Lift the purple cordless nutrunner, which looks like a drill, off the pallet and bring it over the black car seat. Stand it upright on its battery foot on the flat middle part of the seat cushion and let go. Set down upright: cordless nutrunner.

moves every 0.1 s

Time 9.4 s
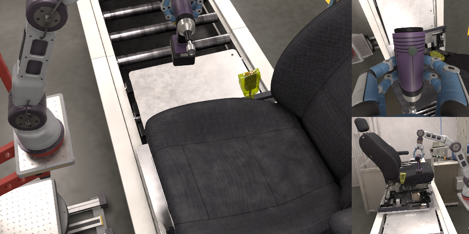C554 R505691486516599502598484510048t518468646i518532647m482533647r482469646e412670465

hold
B503500496
B511500485
B522500469
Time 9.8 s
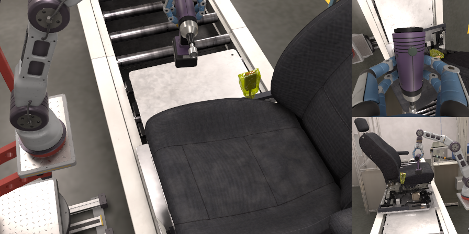C554 R509691481516599501599484507048t518468646i518532647m482533647r482469646e414670464

B533501454
B542502442
B549504434
B552507430
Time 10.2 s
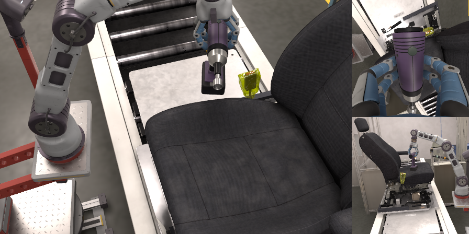C554 R532691450516599499598484489048t518468646i518532647m482533647r482469646e434670451

B550509430
B546510434
B539511443
B530511455
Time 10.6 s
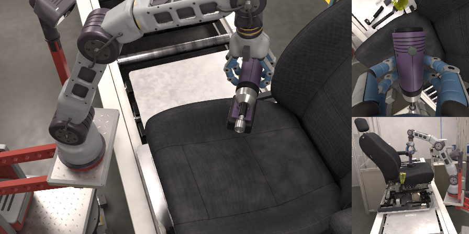C554 R548691417515599496594484471048t518468646i518532647m482533647r482469646e453670435

B520508470
B509504486
hold
hold
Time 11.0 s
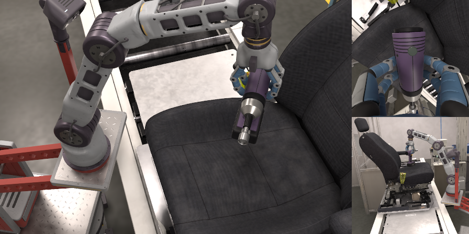C554 R550691410515599495593484468048t518468646i518532647m482533647r482469646e458670430

Rm500457481r500545478
hold
hold
R505502495500502500500
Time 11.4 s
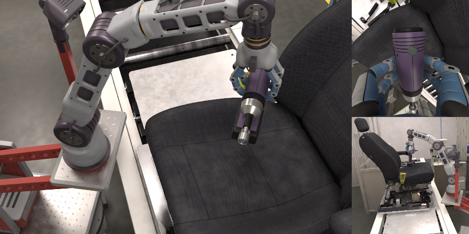C554 R551691410515599495593484467048t518468646i518532647m482533647r482469646e458670430

R510509490500504500500
R516517486500508500500
R518520485499511500500
R520528484498513501500
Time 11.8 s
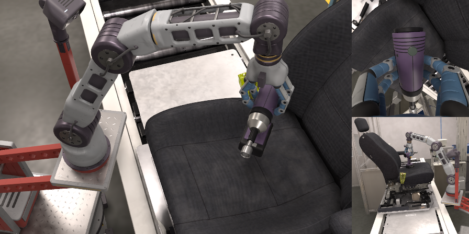C554 R558701404514599493588485455048t518468646i518532647m482533647r482469646e463672428

R518531485498513503500
R513529489496510505500
R508524494495506506500
R503516498496503505500
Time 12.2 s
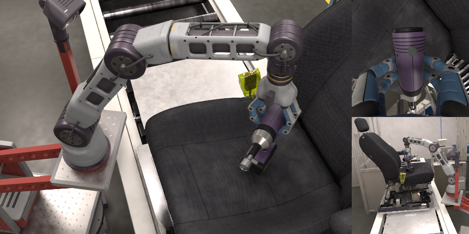C554 R563714399505599486583488445048t518468646i518532647m482533647r482469646e470676427

R501510499498501503500
R499503500
hold
R499496500
hold
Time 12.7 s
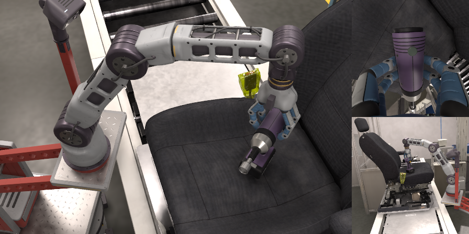C554 R563717399504599486583489445048t518468646i518532647m482533647r482469646e471677427

hold
hold
R499495501
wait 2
R499495500499500501500
hold
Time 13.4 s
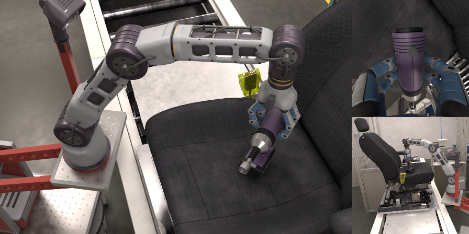C554 R563717399503599485583489445048t518468646i518532647m482533647r482469646e471677427

hold
R499497501
R499500501
R499501500
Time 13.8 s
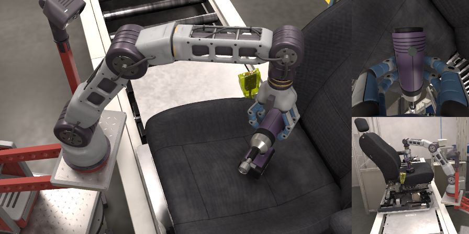C554 R563718399503599485583489445048t518468646i518532647m482533647r482469646e471677427

R499501500
R499501501
R500502501
R500502500
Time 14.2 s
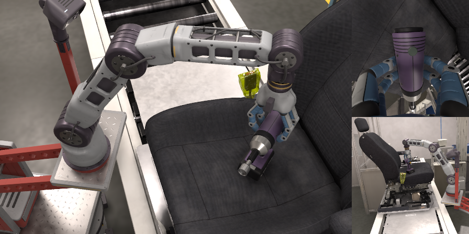C554 R563720399503599485583489445048t518468646i518532647m482533647r482469646e470677428

R499502500
R499496500
hold
hold
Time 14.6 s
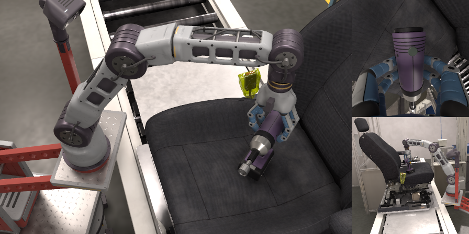C554 R563720399503599485583489445048t518468646i518532647m482533647r482469646e471677428

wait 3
R499497500t500522494i500464487m500464487r500537485
R499502500500500500500t500508498i500485497m500485497r500515496
Rt500499500i500500501m500500501r500500501
Ri500500501m500501500r500499500
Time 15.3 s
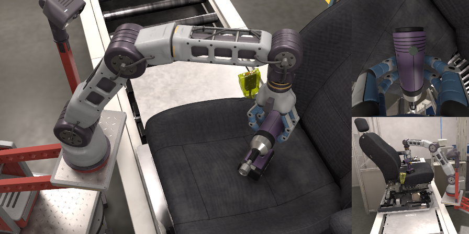C554 R563720399504599485583489445052t518467646i518535648m482536647r482468647e470676428

Rt500499500i500499500r500499500
R499500500t500499500i500499499m500499499r500499500
R499497500t500497500i500501499m500501500r500498500
R499493501t500493500i500505499m500505500r500492500
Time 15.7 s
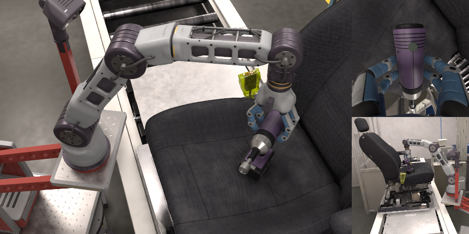C554 R563719399503599485583489445055t518465646i518536647m482537647r482466647e470677428

R499487502t500490500i500509499m500509499r500489499
R497481503t500489501i500511500m500510500r500488500
R491474505t500489501i500511500m500511500r500489500
R485469506t500489500i500511500m500511500r500489500
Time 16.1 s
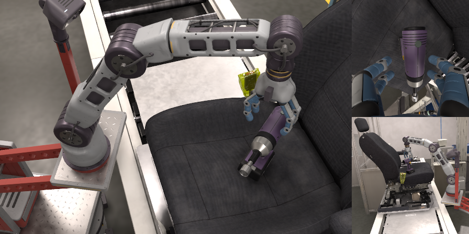C554 R560710401503599485583489445081t518451647i518548647m482549647r482452647e470676428

R476470508t500489500i500511500m500511500r500489500
R468473510t500490500i500510500m500510500r500489500
R462476511
R461480511
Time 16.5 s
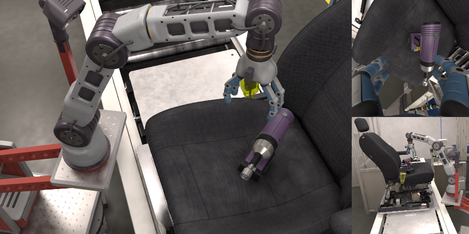C554 R546698405503599485583489445103t519440647i518559647m482560647r482441647e459671431

R464484510
R469487508
R476490506
R483492505
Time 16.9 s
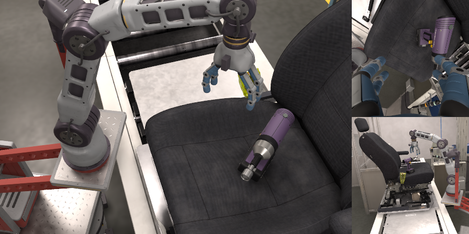C554 R534693408503599485583489445104t519440647i518560647m482560647r482440647e446666434

R492496503
R497499501
hold
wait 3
R501500500
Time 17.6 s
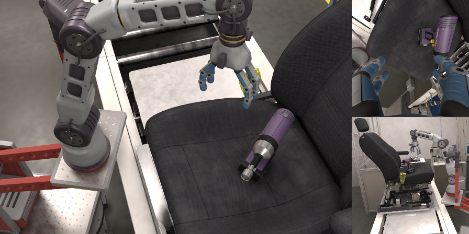C554 R532692409503599485583489445104t519440647i518560647m482560647r482440647e444665434

hold
R501501500
hold
hold
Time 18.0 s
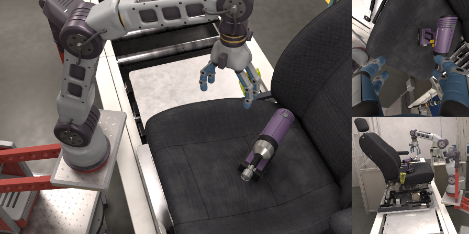C554 R533693409503599485583489445104t519440647i518560647m482560647r482440647e444665434

hold
hold
hold
hold
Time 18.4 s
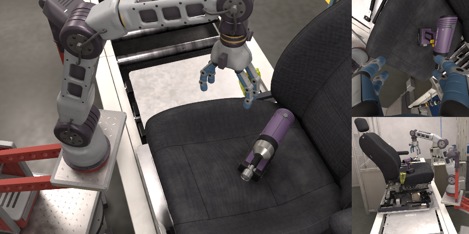C554 R533693409503599485583489445104t519440647i518560647m482560647r482440647e444665434

hold
hold
hold
hold
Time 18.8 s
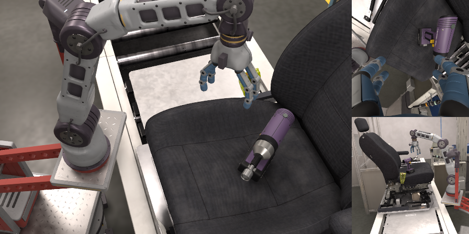C554 R533693409503599485583489445104t519440647i518560647m482560647r482440647e444665434

done
